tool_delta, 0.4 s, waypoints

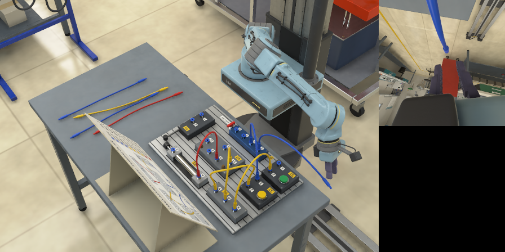R 366 1223 888, 10 89 -44, 60 30 74, 26. Base. Camera 1398, -4 74 67, 100 5 0

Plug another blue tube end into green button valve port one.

R517507532502498501500
